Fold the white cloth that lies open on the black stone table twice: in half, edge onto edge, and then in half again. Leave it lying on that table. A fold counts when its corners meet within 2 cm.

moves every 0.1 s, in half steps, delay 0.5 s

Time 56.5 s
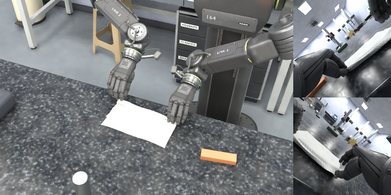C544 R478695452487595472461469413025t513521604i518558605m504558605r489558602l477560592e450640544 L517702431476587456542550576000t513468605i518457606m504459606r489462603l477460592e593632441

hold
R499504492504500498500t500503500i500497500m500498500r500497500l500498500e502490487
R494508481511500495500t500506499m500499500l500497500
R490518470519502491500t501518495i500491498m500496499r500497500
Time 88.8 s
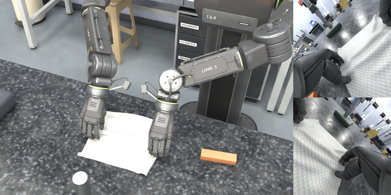C544 R462705421500600499470499405025t512521604i518559605m504558605r489559602l477561592e459637514 L505705408500600499530501595041t513488604i517434605m503434605r489433602l477432591e584640445

hold
Rt499492500i500507500m500507500r500507500l500508500
Rt499489500i500510500m500511500r500510500 L503508500
Rt499490500l500508500 Li499500500
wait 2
Lt499499499
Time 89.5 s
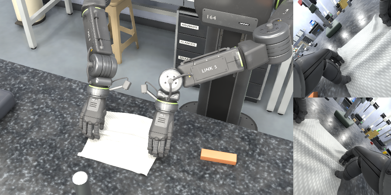C544 R462705421500600499471499404026t513520604i518559605m503558605r489559602l477561592e459637514 L505705408500600500530500596041t513487605i518434605m503434605r489433602l477432591e584640445

hold
Lm501499501
hold
hold
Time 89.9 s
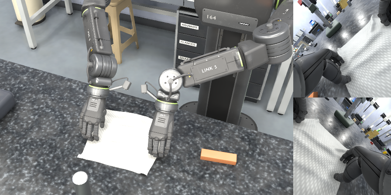C544 R462705421500600499471499404041t512513604i517566605m503567605r489569602l476571592e459637514 L505705408500600500530500596041t513487605i517434605m503434605r489433602l477432591e584640445

Li501500500
L503506502499500502500m500498501
R500506500500500500500
hold
Lt500501501
Li499500500
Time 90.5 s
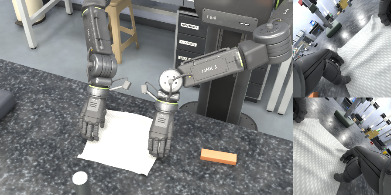C544 R462705421500600499471499404041t512513604i517566605m503567605r489569602l476571592e459637514 L505705408500600499530501596040t512487604i517434605m504434605r489433602l477432591e584640445

hold
hold
R502506501t501505500i500495500m500496500r500495500l500496500 Lt500496500i500505500m500505500r500505500l500506500
R502506501499502502500 L500506500t500495500
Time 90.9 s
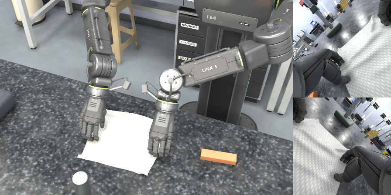C544 R462705421500600499471499404041t512513604i517566605m503567605r489569602l476571592e459637514 L505705408499600499530501596040t513486604i518434605m504434605r489433602l477432591e585640445

Rr500495500l500496500 Lm500506500r500505500l500506500
R503506500i500495500m500496500r500495500l500496500 Li500505500m500505500r500505500l500506500
Ri500496500m500496500r500495500l500496500 Lt501495500m500505500r500505500l500506500
Rt501504500i500496500r500495500l500496500 Lt501495500i500504500m500505500r500505500l500505500
Ri500496500m500496500r500495500l500496500 Lt501495500i500505500m500505500r500505500l500505500
Ri500496500m500496500r500495500l501495500 Lt501494500m500505500r500505500l500505500
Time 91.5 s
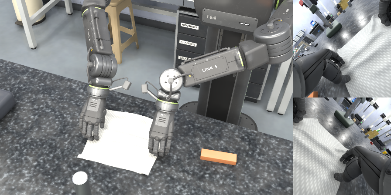C544 R462705421499600499470499404036t512515604i517562605m503563605r489564602l476567592e459637515 L505705408500600499530501596033t512485605i517438605m504438605r489438602l477437591e584640445

Rt501504500i500496500r500495500l501495500 Lt501494500i500505500m500505500r500505500l500505500
Ri500496500m500496500r500495500l500495500 Lt500493500i500505500m500505500r500505500l500505500
R503506500t501504500i500496500m500496500r500495500l500495500 L500506500t500493500i500505500m500505500r500505500l501505500
Ri500496500r500495500l500495500 Lt500493500i500505500m500505500r500505500l501505500
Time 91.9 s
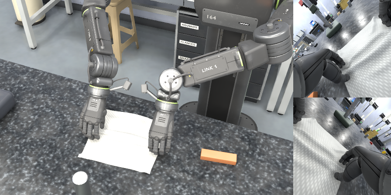C544 R462705421499600499470499405030t512517604i517558605m503559605r489558602l476562592e459637514 L505705408500600499530501596026t512482605i517443605m504444605r489443602l476444592e584640445

Rt500504500i500496500m500496500r500495500l500494500 Lt501492500i500505500m500505500r500505500l500505500
Rt500504500i500496500m500496500r500495500l500494500 Lt501492499i500505500m500505500r500505500l500505500
Rt500504500i500496500r500495500l500494500 Lt501492499i500505500m500505500r500505500l500505500
Rt500505500i500495500m500496500r500495500l500494500 Lt501497499i500506499m500506499r500505500l500505500
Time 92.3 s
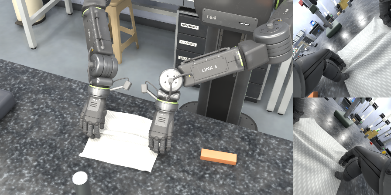C544 R462705421499600499470499405024t512519604i517554605m503555605r489553602l477557592e459637514 L505705408500600499530501596016t512478605i517449605m504449605r489449602l476450592e584640445

Ri500495500m500496500r500495500l500494500 Lt501497499i500507498m500506499r500505500
Rt501505500i500495500r500494500l500494500 Li500507498m500506499r500505500
Rt501505501i500495500m500496501r500495500l501495500
Ri500495499m500496500 Li500503499
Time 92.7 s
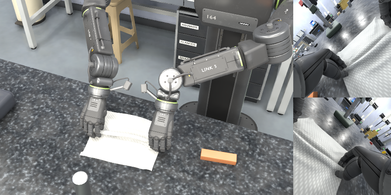C544 R462705421499600499470498405015t512522604i517549605m503550605r489546602l477549592e459637514 L505705408499600499530501596006t512473605i518453606m504455606r489456602l477456592e584640445

Rt500506500i500495498m500495500 Lt501494499i499500500m500501499
Rt500508500m500494500 Lt501489497i499502499m500502498
Rt500509499m500495500 Lt502486496i499504498m500503498
Rt501507498i500501500m500499499
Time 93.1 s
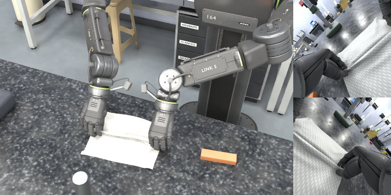C544 R462705421499600498470498405007t512526605i517543606m503546605r489540603l476542592e459637514 L505705408499600499530501596001t512473605i518459605m504460606r489461602l476460592e584640445

Rt501512496i500496499m501497498 L501504498i500505498
Rt502516495i499493498m501496498
hold
R502506501t502516495i499492497 Lt502486495i499506497
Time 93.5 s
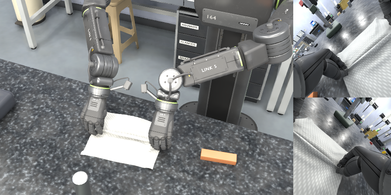C544 R462705421499600499470499405000t512528606i518540604m503541606r489538602l477540592e459637514 L505705408499600499530501596000t512471605i517458605m503459605r489462602l476460592e584640445

R503498502t503523491i499488495m501494497 L502496501t503479492i499510496m501506497
R504488505501500498500t504527488i498486494m501492496 L503486502501502498500t503476490i498512495m501507497
R507470510504502498500 L507470507504504498500t503476489m501507496e513496492
R511450518504504498500 L509452514506504499500m500508496e517484490
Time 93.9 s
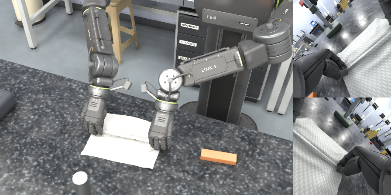C544 R462705421499600499470499405000t512531605i517541605m503541606r489538602l477540592e459637514 L505705408500600499530501596000t512470605i518458605m503460605r489462602l476460592e584640445

R518430533507506497500 L518434526507506497500t502476489m500510495e524468488
R526420546508506496500 L523424536507506497500e528454488
R533422561511506495500 L529422548510508497500e534448487
R537430571511506495500 L533430556511508495500t501476489e535452489
R540440581512506497500 L539436565511508495500e539448491
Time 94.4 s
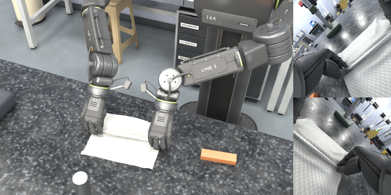C544 R462703422500600500470500405000t513532605i519540605m506541606r489538602l477540592e458635516 L505703408500600500531500595000t514469604i522460605m504459606r489462602l476460592e586639444

R542448585512508497500 L543446571511508495500e536446494
R542458582511506495500 L540456571511506495500e533444499
R539468575510506497500 L539466565511506495500e526444504
R531478562510504497500 L533476553e521456505
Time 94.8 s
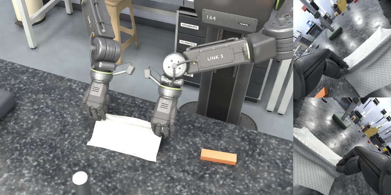C544 R466691429502600504467504406000t513532605i520540605m506541606r489538602l477540592e456629523 L508691414502600504534496594000t515468604i523459605m507459606r489462602l476460592e591631442

R524486549507504497500 L527484542507504497500
R517490532 L517490527
hold
R507498507503500500500
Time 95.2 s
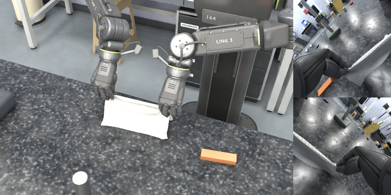C544 R472683442504600509463510408000t513532605i520540605m506541606r489538602l477540592e454626532 L514683425504600509538490592000t515468604i523459605m507459606r489462602l476460592e597622441

R503498502
hold
hold
hold
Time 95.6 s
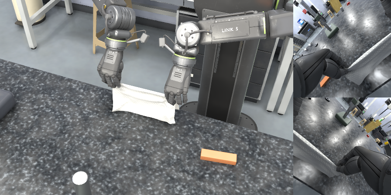C544 R476681449505599512462513409000t513532605i520540605m506541606r489538602l477540592e453625536 L517680431505599512539487591000t515468604i523459605m507459606r489462602l476460592e600618442

hold
hold
hold
hold
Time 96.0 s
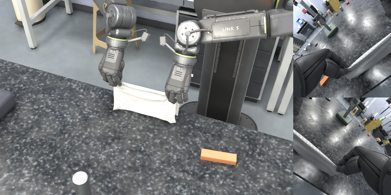C544 R476681450506599513462514409000t513532605i520540605m506541606r489538602l477540592e453625535 L518680432506599513539486591000t515468604i523459605m507459606r489462602l476460592e600618442

hold
hold
hold
hold
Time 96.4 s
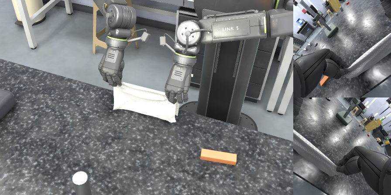C544 R476681450506599513462514409000t513532605i520540605m506541606r489538602l477540592e453625535 L518680432506599513539486591000t515468604i523459605m507459606r489462602l476460592e600618442

hold
hold
hold
hold
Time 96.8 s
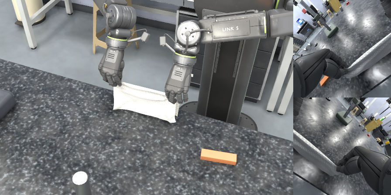C544 R476681450506599513462514409000t513532605i520540605m506541606r489538602l477540592e453625535 L518680432506599513539486591000t515468604i523459605m507459606r489462602l476460592e600618442

hold
hold
R497506490514502495500 L498506489514500495500
R492516477524502490500 L493516475525500489500e476520502
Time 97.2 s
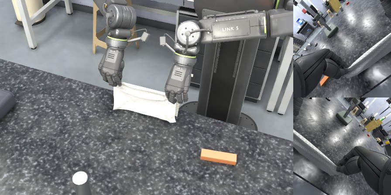C544 R476681450506599513462514409000t513532605i520540605m506541606r489538602l477540592e453625535 L518680432506599513539486591000t515468604i523459605m507459606r489462602l476460592e600618442

R485528459535502486500 L485530457536500484500e458534507
R478540445536500484500 L478540445538500485500e443548510
R476544438527500487500 L476546441528500488500
R476546438 L476548441514500495500
R477544439500500500500 L476548441500500500500e457570511
R478544442489500505500 L478546442489500505500e470576508
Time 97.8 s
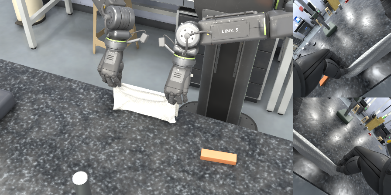C544 R475682448509597521461522410000t513532605i520540605m506541606r489538602l477540592e455625529 L517682430509597520539478590000t515468604i523459605m507459606r489462602l476460592e597620442

R478544442480500510500 L478548442481500509500e476580505
R477546444475500511500e510520480 L480548443475500511500e482572504
R479542448473500513500e508526479 L482544447473500513500e486562502
R481536454473500513500e507522483 L484538454473500513500e489550505
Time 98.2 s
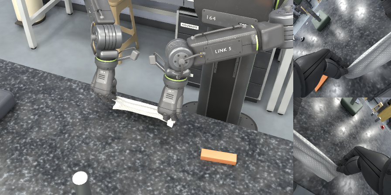C544 R471689438515593535463538415000t513532605i520540605m506541606r489538602l477540592e459628516 L513689421515593535537462585000t515468604i523459605m507459606r489462602l476460592e588629444

R486530465477500511500 L487530463477500511500
R490520473481500509500 L490522473481500509500
L495512484
R500504493
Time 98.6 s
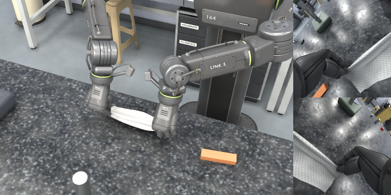C544 R468696430512595528462530413000t513532605i520540605m506541606r489538602l477540592e461630512 L509696412512595528538470587000t515468604i523459605m507459606r489462602l476460592e586638444

R501500498
hold
hold
hold
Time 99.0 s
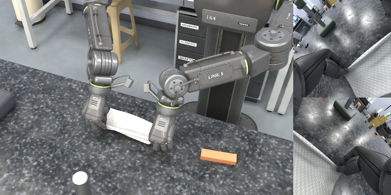C544 R464702422506599515461516409000t513532605i520540605m506541606r489538602l477540592e462634510 L506702405506599515539484590000t515468604i523459605m507459606r489462602l476460592e584645445

hold
L504500501
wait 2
Rt502523490i497491496m498494496r500503500l499502500 L504498501t500480491i494509496m497507496r500497501l499498501
R502496501t500505497i499504500m497506499r499510501l496513502 L504496501t499496498i495496500m497495499r499487502l497489502
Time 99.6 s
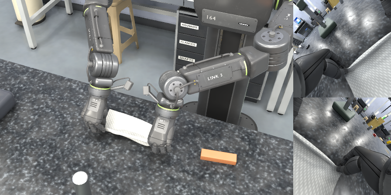C544 R464702422506599513461514409000t513532605i520540605m506541606r489538602l477540592e462634510 L506702404506599513539486591000t515468604i523459605m507459606r489462602l476460592e584645445

R501494498t500485500i500521502m498523501r499527501l498524501 L503494500t498516500i496480501m498478500r499473501l499475501
R500494497t500476500i500528501m499525500r500525500l500525500 L501492498t499524501i499477501m500473501r500475500l501474500
R500492493t500475500i498522499m499519499 L499492494t499525501i499477499m500479499
R498490489500498500500t500486499i498513498m499511498r501510499l501509499 L498488489t500513500m500488499r501491498l501490498
R498486486497494500500i499505499l501506499 L496484485499502502500r501495499l501495499
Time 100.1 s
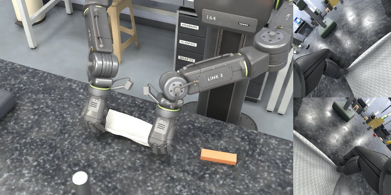C544 R464702422506599513461514409000t513532605i519541605m506541606r489540602l477541592e462634510 L506702404506599513539486591000t514468604i521458606m504459606r489461603l476459592e584645445

R495482484497488500500t500499500m500503500l501504499 L494476481499506502500l501497499
R495476484497480500500 L495460479496512502500
R493468483496472499500 L500444480496518502500r500499500
R495456484494466501500 L513428489495522504500
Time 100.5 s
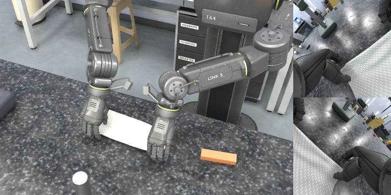C544 R464701421506599513461515409043t513511605i518566606m504566605r489565603l476567593e462634509 L505702403506599513539486591043t513490605i519434606m503433606r489434603l476432593e584645445

R494448488493460500500 L528418503495526504500
R494440498493458500500 L545418516494526505500
R495438506493456500500 L560422526496528505500
R494438518493456500500 L573434536496528505500
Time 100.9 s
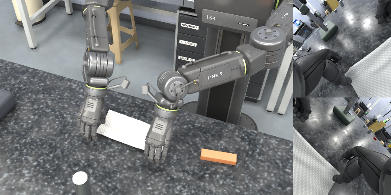C544 R462698418505599512470513406049t513508604i518570605m503570605r489570603l477572592e463634508 L504696399506599512544487589049t513492604i518430605m503430605r490430602l477428592e582644446

R496442526493454500500e486494529 L579442540496528505500
R491448536493454500500e484496533 L584452544495528504500
R489454542493454500500e483502534 L589460545495528504500
R486464549493454500500e481504536 L590468546496530505500
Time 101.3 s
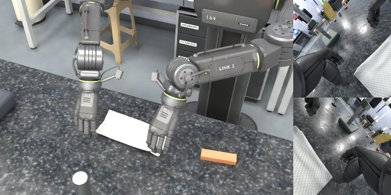C544 R461691416503599510488510401049t513508604i518570605m503570605r489570603l477572592e462634509 L508685399505600508555491583049t513492604i518430605m503430605r490430602l477428592e589639442

R483472554493454500500 L593474545498530503500
R481484558493454500500 L594480544498530503500e608496497
R479492556493456500500 L593484543496528502500e606498503
R481500550494462498500 L583488538498524503500e591500507
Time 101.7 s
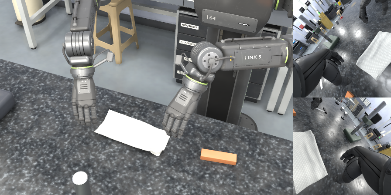C544 R459681421500600506516506401049t513509604i518570605m503570605r489570603l477572592e459633515 L521676406503600504569495572049t513492604i518430605m503430605r490430602l477428592e611634435

R485502541496468499500 L569494531499520502500
R490502527 L545498520
R495502514 L525498510
R498500506500496500500
